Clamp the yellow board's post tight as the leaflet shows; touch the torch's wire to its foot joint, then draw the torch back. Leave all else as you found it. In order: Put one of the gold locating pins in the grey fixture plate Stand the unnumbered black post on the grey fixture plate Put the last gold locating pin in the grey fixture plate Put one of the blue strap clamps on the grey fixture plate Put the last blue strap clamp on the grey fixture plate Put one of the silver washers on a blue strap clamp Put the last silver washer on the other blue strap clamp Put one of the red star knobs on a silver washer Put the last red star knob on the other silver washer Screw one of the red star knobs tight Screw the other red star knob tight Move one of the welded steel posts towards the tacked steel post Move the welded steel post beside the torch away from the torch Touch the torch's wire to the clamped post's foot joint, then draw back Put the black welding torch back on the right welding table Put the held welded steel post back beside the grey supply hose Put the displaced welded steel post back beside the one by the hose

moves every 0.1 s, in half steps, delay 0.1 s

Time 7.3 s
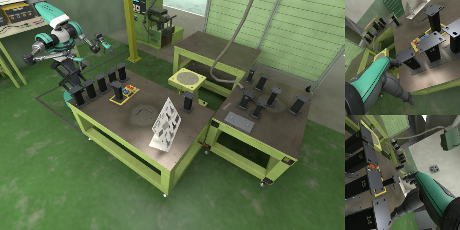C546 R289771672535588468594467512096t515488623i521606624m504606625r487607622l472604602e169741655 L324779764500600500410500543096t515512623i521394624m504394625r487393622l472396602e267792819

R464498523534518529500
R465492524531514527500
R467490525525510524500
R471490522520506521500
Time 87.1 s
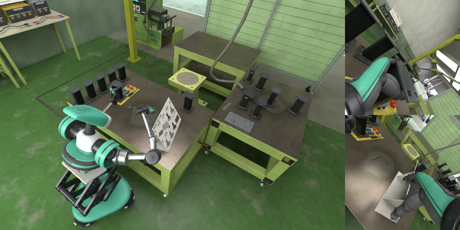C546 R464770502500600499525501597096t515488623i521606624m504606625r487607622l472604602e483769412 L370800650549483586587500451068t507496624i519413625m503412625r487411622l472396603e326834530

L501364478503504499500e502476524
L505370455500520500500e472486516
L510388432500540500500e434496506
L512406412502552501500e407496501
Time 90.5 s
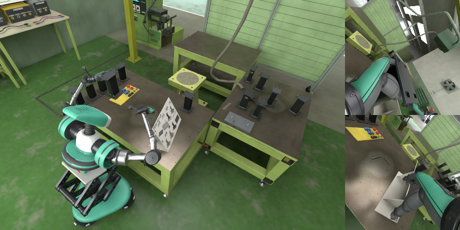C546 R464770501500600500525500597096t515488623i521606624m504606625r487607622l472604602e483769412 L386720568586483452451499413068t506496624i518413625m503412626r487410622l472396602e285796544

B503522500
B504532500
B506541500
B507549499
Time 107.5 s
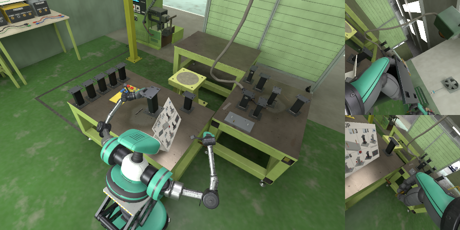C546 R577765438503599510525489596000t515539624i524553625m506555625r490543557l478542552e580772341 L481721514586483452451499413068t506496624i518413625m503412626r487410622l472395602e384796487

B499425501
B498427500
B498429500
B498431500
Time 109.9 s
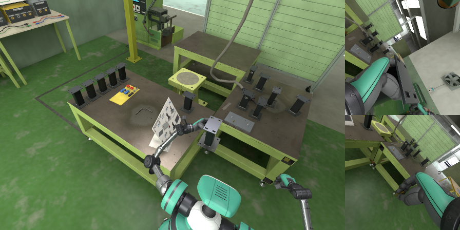C546 R677765367503599510525489596000t515539625i524553625m507555626r490543557l478542552e677772272 L580720442586483453452499412068t506496624i518413625m503412626r487410622l472395602e480796417

B499491500
B500495500
hold
B502499500
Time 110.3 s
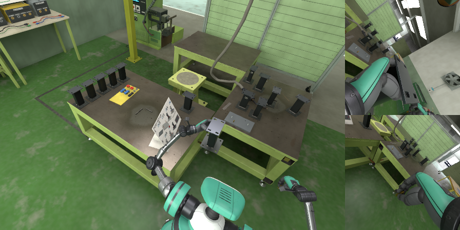C546 R680765365503599510525489596000t515539625i524553625m507555626r490543557l478542552e680772270 L584720440586483453452499412068t506496624i518413625m503412626r487410622l472395602e483796415

B503500500
B506499500
B508499500
B510498500
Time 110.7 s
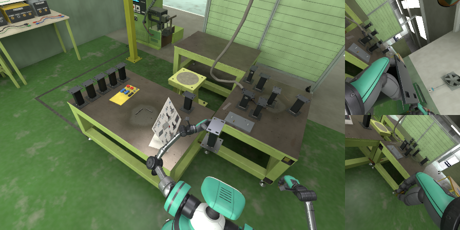C546 R681765366503599510525489596000t515539625i524553625m507555626r490543557l478542552e682772272 L585720441586483453452499412068t506496624i518413625m503412626r487410622l472395602e485796416

B512499500
B515498500
B518498500
B519497500
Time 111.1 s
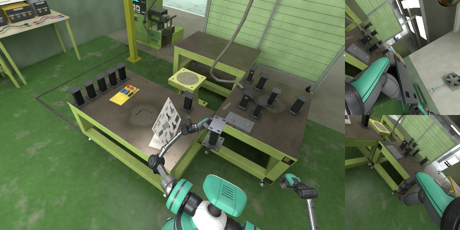C546 R684765370503599510525489596000t515539625i524553625m507555626r490543557l478542552e686772276 L588720445586483453452499412068t506496624i518413625m503412626r487410622l472395602e489796420

B521497500
B523496500
B526496500
B527496499
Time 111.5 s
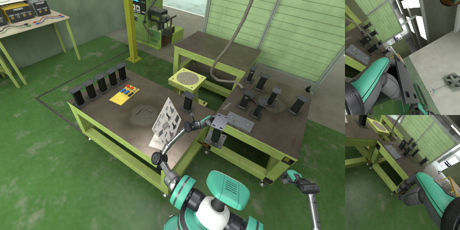C546 R691765376503599510525489596000t515539625i524553625m507555626r490543557l478542552e692772283 L594720451586483453452499412068t506496624i518413625m503412626r487410622l472395602e495796427

B529496500
B531495500
Rt501508497i499497499 B533495500
B534495499
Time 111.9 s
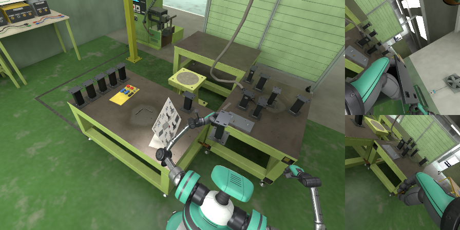C546 R699765385503599510525489596000t515539625i524553625m507555626r490543557l478542552e700772292 L602720460586483453452499412068t506496624i518413625m503412626r487410622l472395602e504796436

B536495500
B537494500
B538494500
B539494500
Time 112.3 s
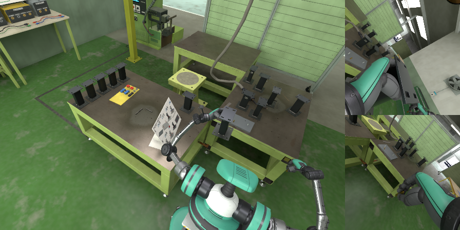C546 R709765396503599510525489596000t516539624i524553625m507555626r490543557l478542552e710772302 L612721471586483453452499412068t506496624i518413625m503412626r487410622l472395602e514796447

B541494500
B542494500
B543494500
B543493500
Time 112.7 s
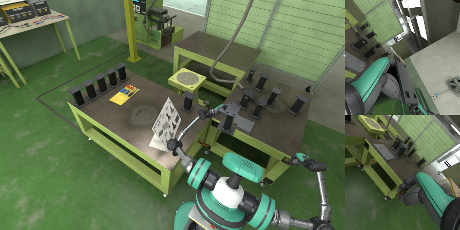C546 R719765407503599510525489596000t516539624i524553625m507555626r490543557l478542552e719772312 L622720482586483452452499412068t506496624i518413625m503412626r487410622l472395602e522796456

B544493499
B544493499
B545494500
B545493500
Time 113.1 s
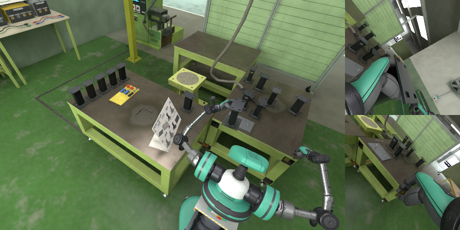C546 R731765419503599510525489596000t516539624i524553625m507555626r490543557l478542552e731772324 L635720494586483452451499413068t506496624i518413625m503412626r487410622l472395602e535796470

B546493500
B545493500
B545494500
B545493499
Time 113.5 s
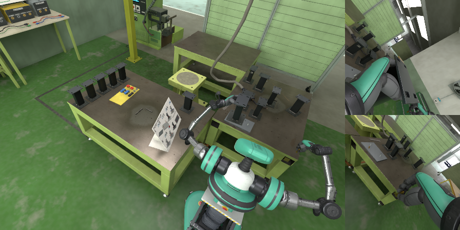C546 R743765433503599510525489596000t516539624i524553625m507555626r490543557l478542552e743772338 L647721508586483452452499413068t506496624i518413625m503412626r487410622l472395602e547796483

B545493500
B545493500
B544494500
B543494499
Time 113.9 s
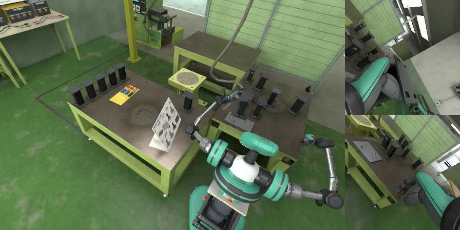C546 R756765446503599510525489596000t516539624i524553625m507555626r490543557l478542552e756772351 L660721521586483452451499413068t506496624i518413625m503412626r487410622l472395602e559796496

B542494500
B542493500
B541494500
B539494500
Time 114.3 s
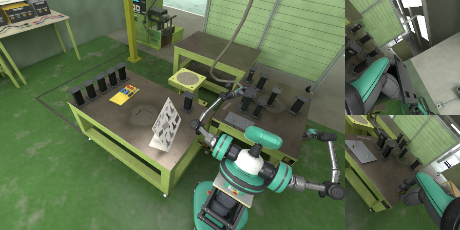C546 R767765459503599510525489596000t516539624i524553625m507555626r490543557l478542552e767772364 L671720534586483452451499413068t506496624i518413625m503412626r487410622l472395602e571796509

B538494500
B537494500
B535495499
B533495500
